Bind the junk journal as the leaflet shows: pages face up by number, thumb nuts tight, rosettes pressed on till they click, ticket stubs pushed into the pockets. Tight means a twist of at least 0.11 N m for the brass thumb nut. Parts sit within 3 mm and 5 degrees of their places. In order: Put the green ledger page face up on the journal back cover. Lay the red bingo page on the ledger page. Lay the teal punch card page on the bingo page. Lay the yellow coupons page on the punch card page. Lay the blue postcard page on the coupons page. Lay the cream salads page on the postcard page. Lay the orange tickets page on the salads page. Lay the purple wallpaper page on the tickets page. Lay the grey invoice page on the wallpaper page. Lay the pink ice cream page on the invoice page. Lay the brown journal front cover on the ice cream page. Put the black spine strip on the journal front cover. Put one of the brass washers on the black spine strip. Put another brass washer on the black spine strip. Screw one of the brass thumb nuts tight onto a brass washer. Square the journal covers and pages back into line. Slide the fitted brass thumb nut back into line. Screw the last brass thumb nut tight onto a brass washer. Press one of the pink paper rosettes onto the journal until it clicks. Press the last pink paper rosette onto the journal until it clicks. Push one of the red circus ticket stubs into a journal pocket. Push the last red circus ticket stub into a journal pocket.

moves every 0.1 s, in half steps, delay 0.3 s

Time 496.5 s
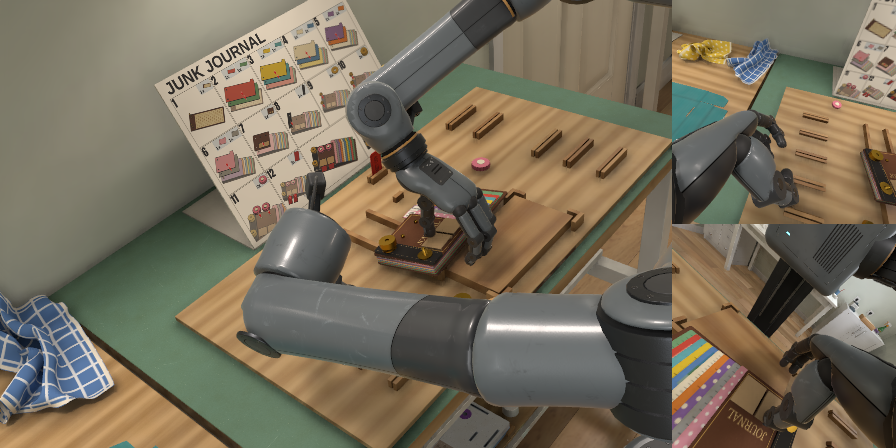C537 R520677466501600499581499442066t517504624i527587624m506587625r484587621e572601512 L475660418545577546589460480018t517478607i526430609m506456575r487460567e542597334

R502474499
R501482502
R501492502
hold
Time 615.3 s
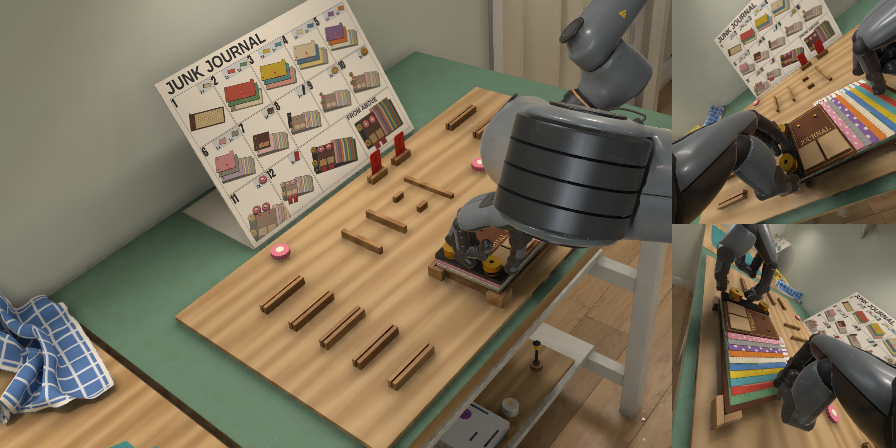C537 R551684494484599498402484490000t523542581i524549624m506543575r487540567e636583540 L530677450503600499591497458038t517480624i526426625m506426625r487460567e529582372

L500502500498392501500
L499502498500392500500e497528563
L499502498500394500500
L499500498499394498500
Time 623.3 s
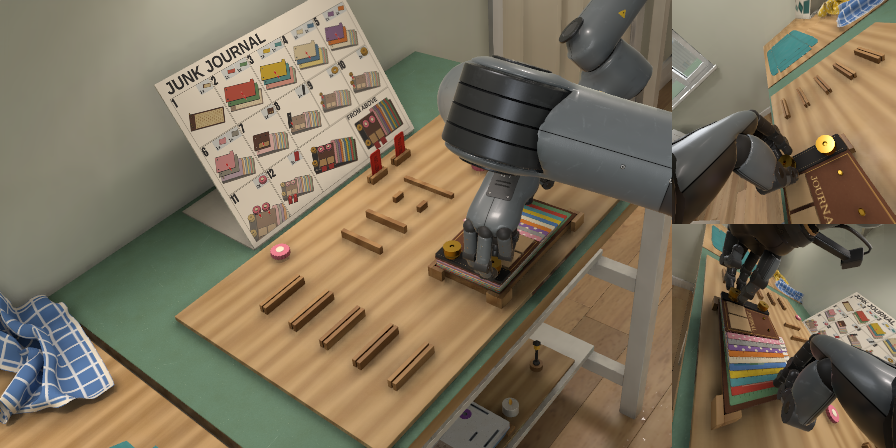C537 R551684494484599497402484490000t523542581i524549624m506543575r487540567e636583540 L530677451502600502566497575019t518472624i525437625m506435625r486457557e526588397

Ri500501500 L502500499500562500500i500506498m500507498
L502500499500562500500t500485496i499507498m500508497
L501500497500564500500t500483496e507480454
L501500497500564500500t500484496
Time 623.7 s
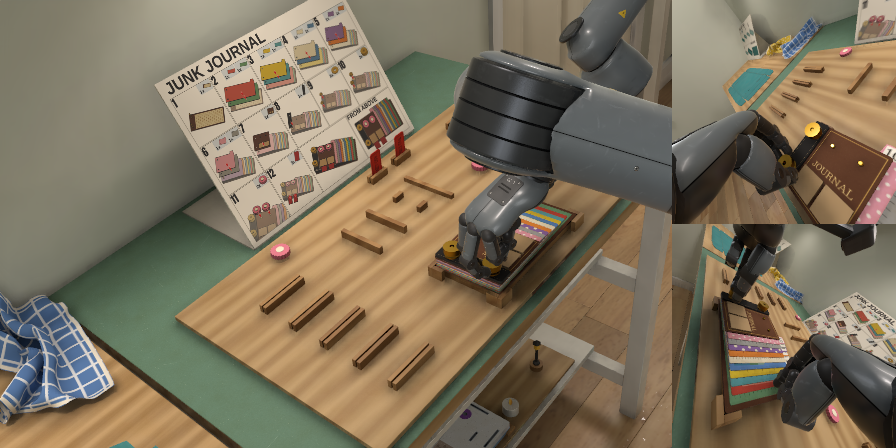C537 R551684494484599497402484490000t523542581i524549624m506543575r487540567e636583540 L530677451502600501593498537019t518472624i525437625m506435625r486457557e526585391

Ri500501500 L501500497500564500500
Ri500500499 L501500497500564500500t500486496
L501500497500564500500t500487497i500506499m500507498
L501502497502564499500t500488497i500505499m500506498
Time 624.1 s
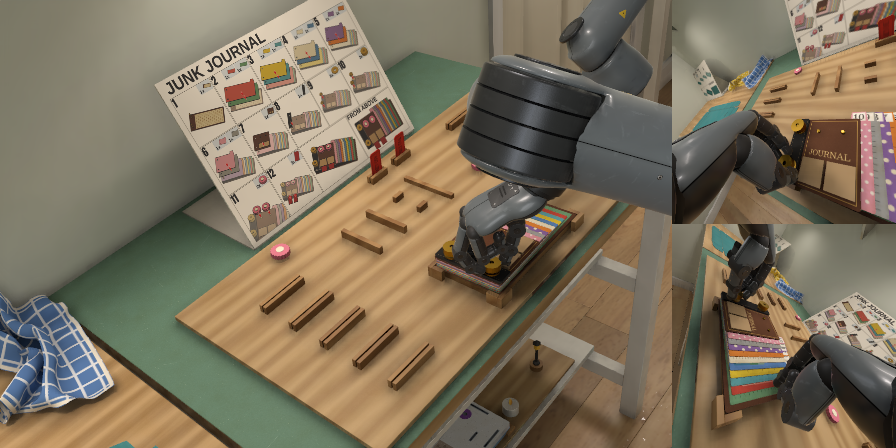C537 R551684494484599497402484490000t523542581i524549625m506543575r487540567e636583540 L530677451502600500599497490019t518472624i525437625m506435625r486457557e528582380

L501502497502562499500t500489497
L501502497501554502500t499490497i500504498m500505498e518502444
L501502497500546500500t499491498i500503499
L499500498500534500500t499492498r500500501
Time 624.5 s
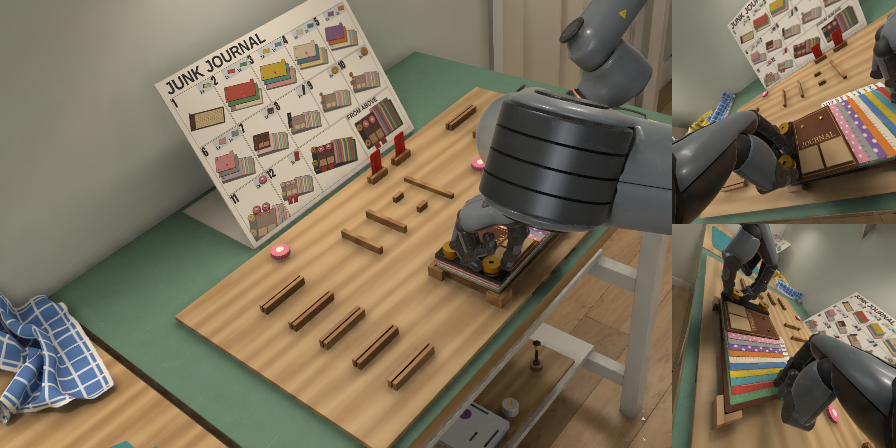C537 R551684494484599497402484490000t523542581i524549624m506543575r487540567e636583540 L530677451502600499584497446019t518472624i525437625m506435625r486457557e530583365

L498500497502524499500t500488497i500505499m500506498
L498500497502512499500t500484496i499507498m500508497
hold
L497500499500500500500t500485496r500500499
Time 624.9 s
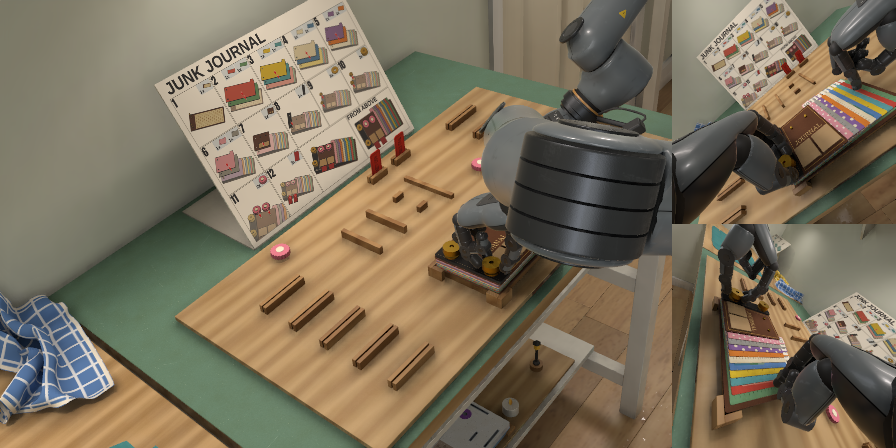C537 R551684494484599497402484490000t523542581i524549624m506543575r487540567e636583540 L529677451502600498566498425019t518472624i525437625m506435625r486457557e533584358

Lt500486496i499506498
Lt500487496m500507497
Lt499492497i500502499m500503498r500501502
Lt499501499i501495500m500496499r500502506
Lt498508500i501490500m500492500r500501506
Lt498509500i501490500m500492500r500501506
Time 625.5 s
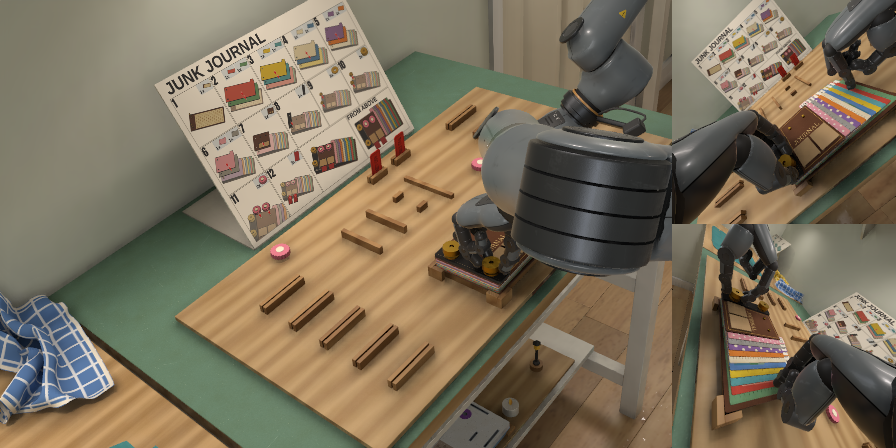C537 R551684494484599497402484490000t523542581i524549624m506543575r487540567e636583540 L529677451502600498565498424019t518471624i525437624m506435625r486458557e533584358

Lr500501505
hold
Lt500501500r500500502
hold
